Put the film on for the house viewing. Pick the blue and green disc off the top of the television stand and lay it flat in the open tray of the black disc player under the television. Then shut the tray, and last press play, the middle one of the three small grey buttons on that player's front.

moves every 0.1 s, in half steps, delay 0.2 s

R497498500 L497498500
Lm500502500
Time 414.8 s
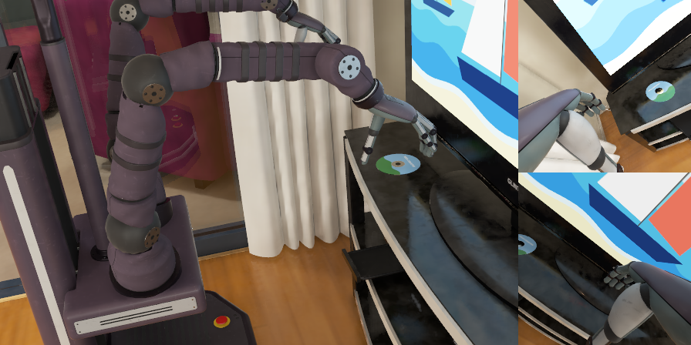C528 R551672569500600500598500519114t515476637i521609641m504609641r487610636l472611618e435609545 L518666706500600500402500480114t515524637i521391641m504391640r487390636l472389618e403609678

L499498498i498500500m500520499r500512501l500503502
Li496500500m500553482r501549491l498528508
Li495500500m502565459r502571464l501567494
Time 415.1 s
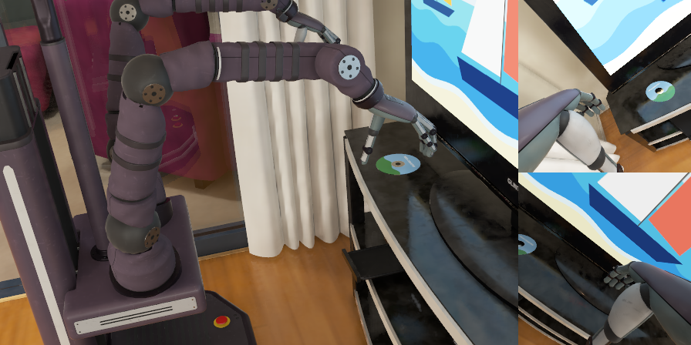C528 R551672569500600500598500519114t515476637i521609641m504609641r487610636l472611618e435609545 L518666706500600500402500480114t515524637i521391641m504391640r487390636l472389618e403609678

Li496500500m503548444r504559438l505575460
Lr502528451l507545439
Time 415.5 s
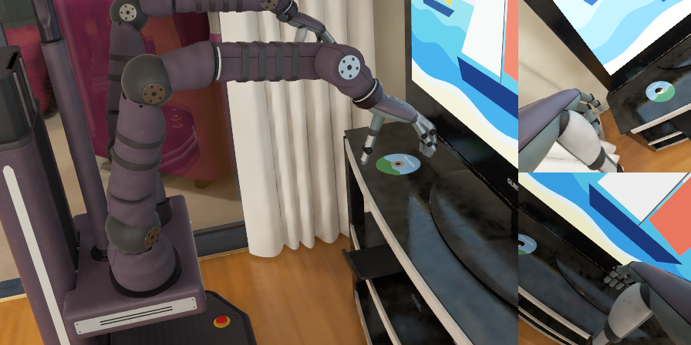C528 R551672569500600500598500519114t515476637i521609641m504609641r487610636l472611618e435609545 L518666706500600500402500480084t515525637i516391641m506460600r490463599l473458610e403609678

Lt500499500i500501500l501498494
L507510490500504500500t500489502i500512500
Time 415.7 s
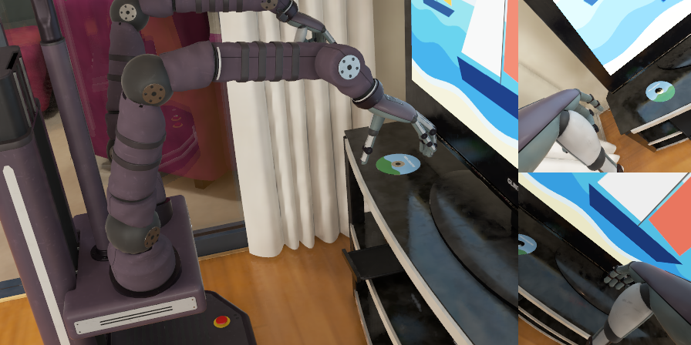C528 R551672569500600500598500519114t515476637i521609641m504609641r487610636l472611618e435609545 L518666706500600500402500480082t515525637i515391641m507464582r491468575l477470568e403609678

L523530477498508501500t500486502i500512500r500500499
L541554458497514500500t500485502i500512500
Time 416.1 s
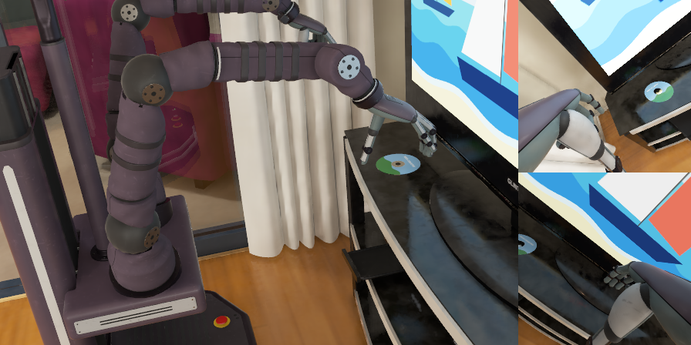C528 R551671569500600500598500519114t515476637i521609641m504609641r487610636l472611618e435609545 L519668705500600500402500483069t515517639i515401641m507465580r491468571l478468563e405609677

L562584436496520501500i500512494
L562584436496520501500t500496498i500512487
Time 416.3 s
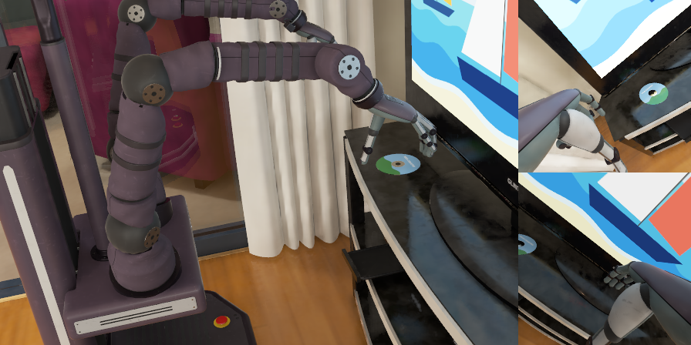C528 R551672569500600500598500519114t515476637i521609641m504609641r487610636l472611618e435609545 L524674700499600499401499488058t515508642i515407641m507465580r491468570l478468563e410610676

L562584436494520499500t500492496i500505493
L565584436494520499500t500489490i500503493
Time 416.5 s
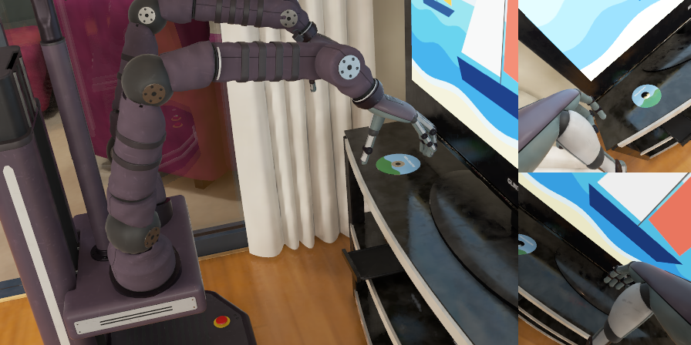C528 R551672569500600500598500519114t515476637i521609641m504609641r487610636l472611618e435609545 L530682694498600497400498494052t515507640i515416639m507465580r491468570l478468563e416611674

L565584436494522499500t500490489i500500499
L565584436494522499500t500491501i501509496m500500498r500500498l500500499
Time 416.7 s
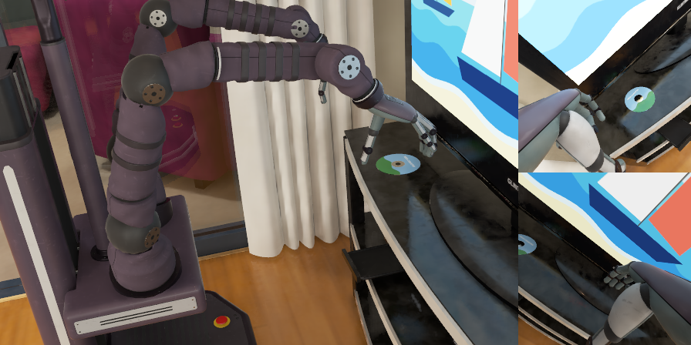C528 R551672569500600500598500519114t515476637i521609641m504609641r487610636l472611618e435608545 L534687690498600496400498499046t515504640i515422631m507465580r491468570l478468563e423614673

L562584436494520499500t500502504i500501499m500500499r501500500l500501500
L561582437496518501500t500500495m500500501
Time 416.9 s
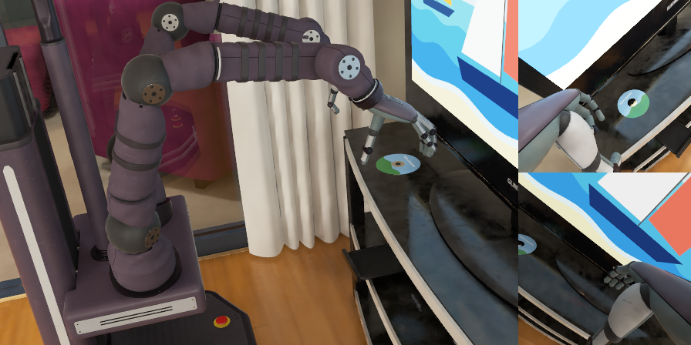C528 R551672569500600500598500519114t515476637i521609641m504609641r487610636l472611618e435608545 L542697683497600495400498508036t516495631i515423628m507465580r491468570l478468563e431617673

L559580438497514500500t500494495i500502500m500500499r500500499l500500499
L554572444t500485495i501512497m500500496r500500496l500500497
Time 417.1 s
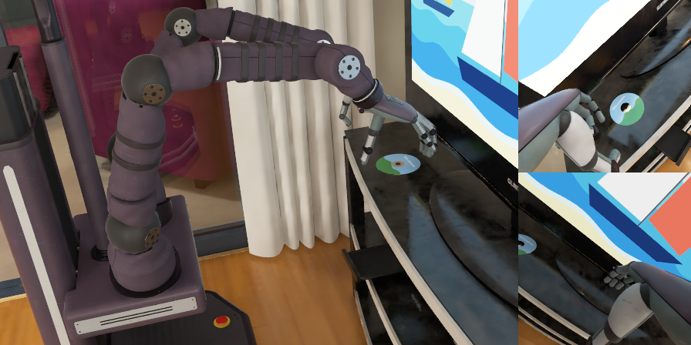C528 R551672569500600500598500519114t515476637i521609641m504609641r487610636l472611618e435608545 L548705677497600493401498514031t516492635i516428627m507465579r491468569l478468562e438622672

L545560453499504498500t499501497i499498500m500500501r500500501l500500501
L530540469i499493501m500500502r500500502l500500502
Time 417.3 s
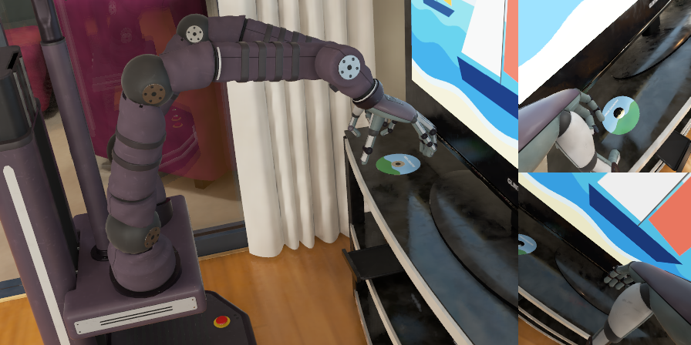C528 R551672569500600500598500519114t515476637i521609641m504609641r487610636l472611618e435608545 L553712671496600492402497519031t516491629i515426627m507465580r492468570l478469562e445626671

L516522484
hold
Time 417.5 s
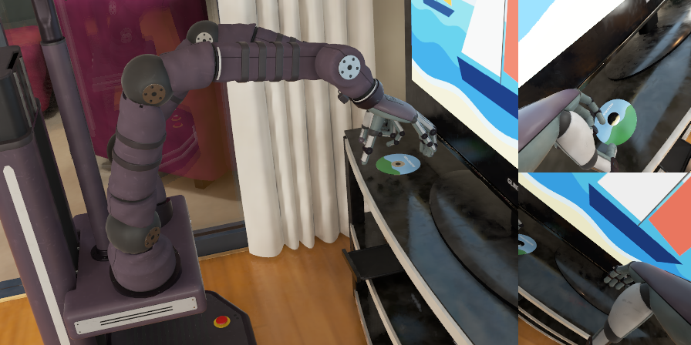C528 R551672569500600500598500519114t515476637i521609641m504609641r487610636l472611618e435608545 L558719666495600492402497521020t516484628i516433625m507465577r492468567l478469561e450631669

hold
hold
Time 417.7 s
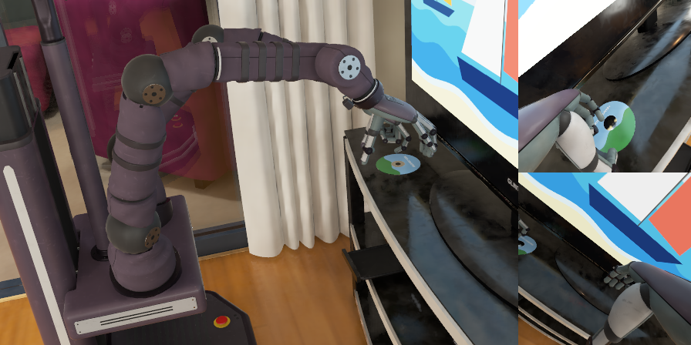C528 R551672569500600500598500519114t515476637i521609641m504609641r487610636l472611618e435608545 L560721665496600492402497521032t515492626i515424627m507465580r492468570l478468563e452632668

hold
hold
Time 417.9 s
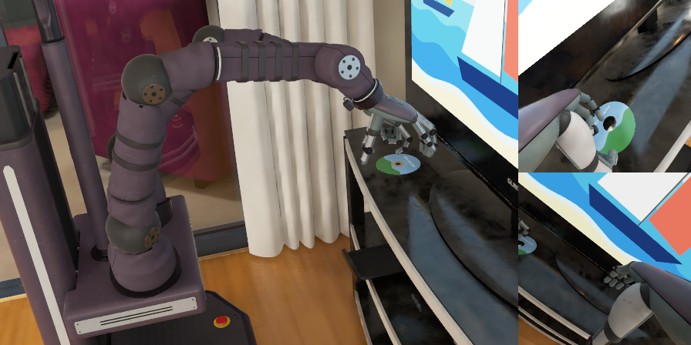C528 R551672569500600500598500519114t515476637i521609641m504609641r487610636l472611618e435608545 L560722664496600492402498521033t515492626i515424627m507465580r491468570l478468563e452633668

hold
L496496501
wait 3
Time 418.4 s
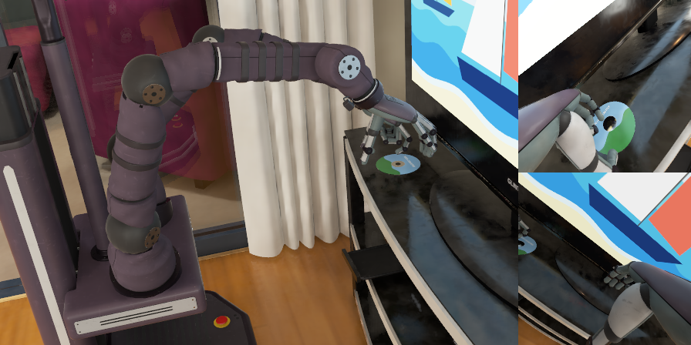C528 R551672569500600500598500519114t515476637i521609641m504609641r487610636l472611618e435608545 L560722664496600492402498521033t515492626i515424627m507465580r491468570l478468563e452632668

L500502500
L500516497
L501532494
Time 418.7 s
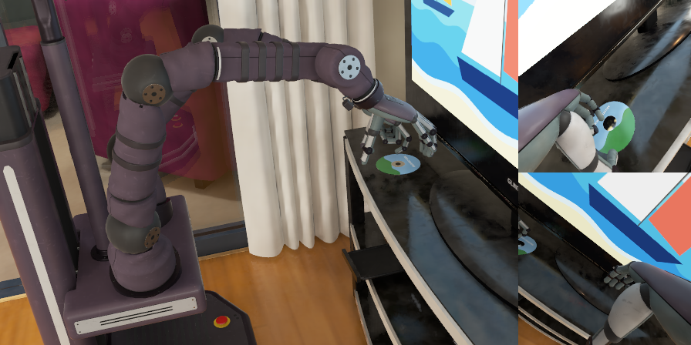C528 R551672569500600500598500519114t515476637i521609641m504609641r487610636l472611618e435608545 L560721665496600492402498521033t515492626i515424627m507465580r491468570l478468563e452632669

L501536494
L500530497
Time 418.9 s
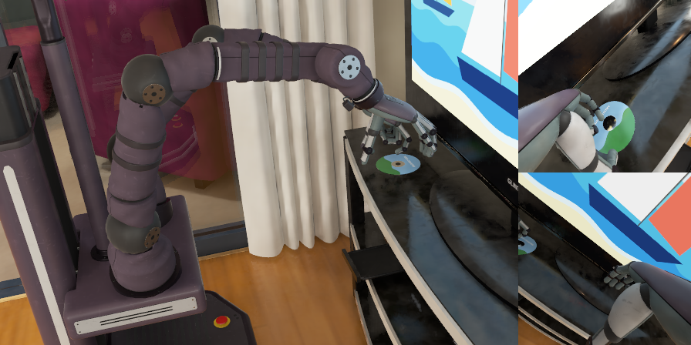C528 R551672569500600500598500519114t515476637i521609641m504609641r487610636l472611618e435608545 L560722664496600492402498521033t515492626i515424627m507465580r491468570l478468563e453633668

L499522498
L497516500
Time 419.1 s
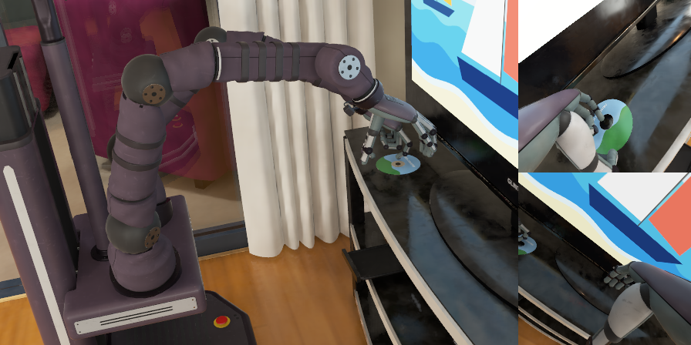C528 R551672569500600500598500519114t515476637i521609641m504609641r487610636l472611618e435609545 L560726664496600492402498521033t515492626i515424627m507465580r491468570l478468563e454634668

L497508500
hold
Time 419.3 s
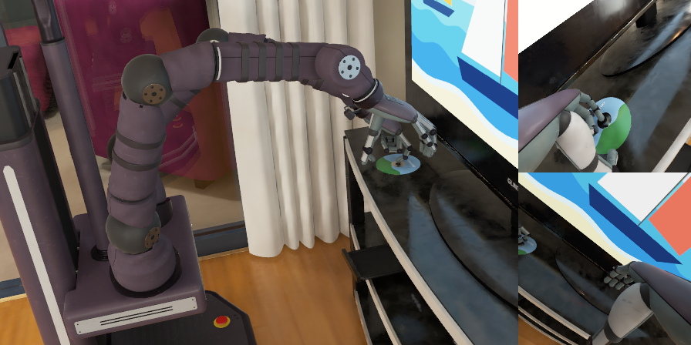C528 R551672569500600500598500519114t515476637i521609641m504609641r487610636l472611618e435608545 L560728664496600492402498521033t515492626i515424627m507465580r491468570l478468563e454635668

hold
L498508501t500496496i500505496
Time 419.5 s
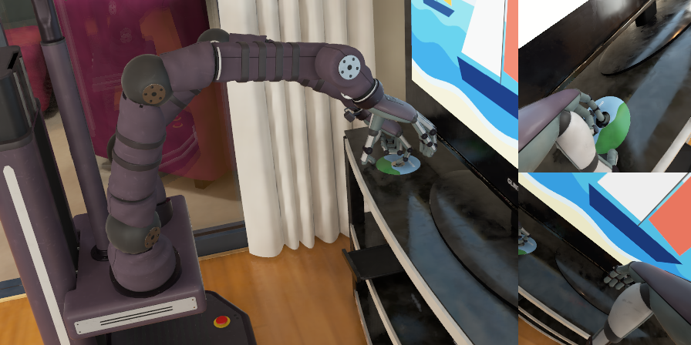C528 R551672569500600500598500519114t515476637i521609641m504609641r487610636l472611618e435608545 L560729664496600492402498521033t515492626i515424627m507465580r491468570l478468563e455635668

L498512501
L498512501i500505497
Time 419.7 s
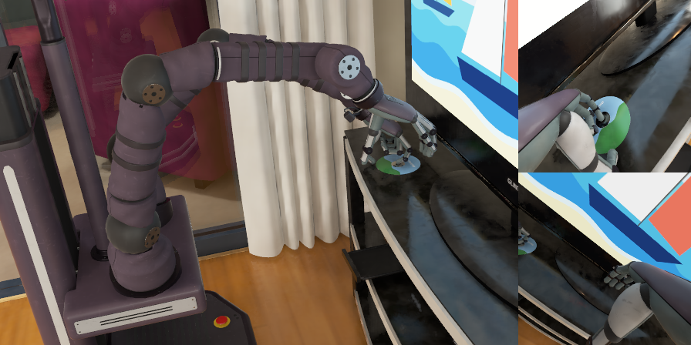C528 R551672569500600500598500519114t515476637i521609641m504609641r487610636l472611618e435608545 L560729664496600492402498521033t515492626i515424627m507465580r491468570l478468563e455635669

Lt500496499i500503499
Lt500499501m500500499r500500499l500500499
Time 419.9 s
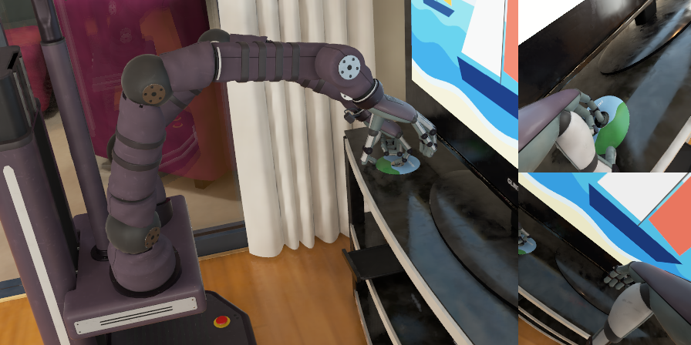C528 R551672569500600500598500519114t515476637i521609641m504609641r487610636l472611618e435608545 L560730664496600492402498521028t515489622i515428623m507465580r491468570l478468563e455635669

Lt500498501i501504499m500500496r500499497l500500497
Lr500500496
Lm500500496r500500496l500500497
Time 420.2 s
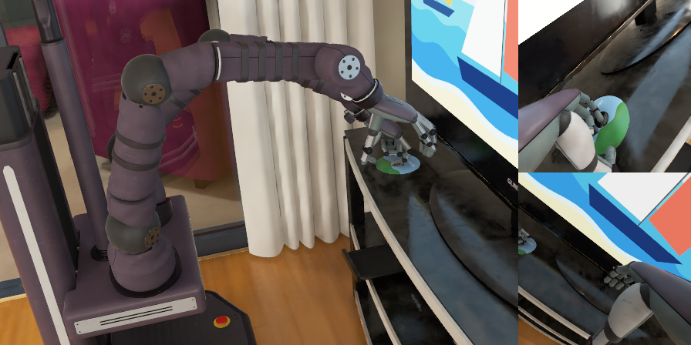C528 R551672569500600500598500519114t515476637i521609641m504609641r487610636l472611618e435608545 L560730664496600492402498521028t515489622i515428623m507465579r491468569l478468562e455636669

Lm500500496r500499496l500499497
L497504500
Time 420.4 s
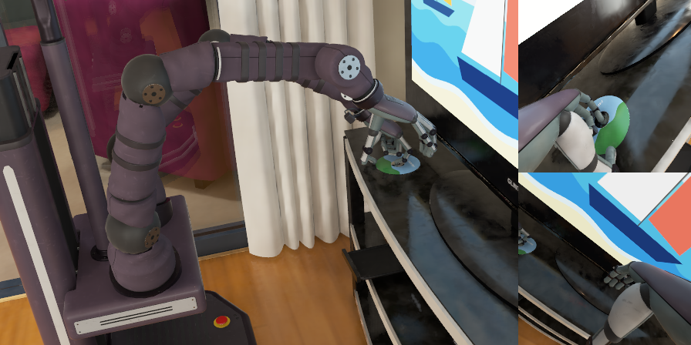C528 R551672569500600500598500519114t515476637i521609641m504609641r487610636l472611618e435608545 L560730664496600492402498521028t515489623i515428623m507465576r491468567l478468560e455636669

L497498500
L497490500m500499498r500499499l499499498
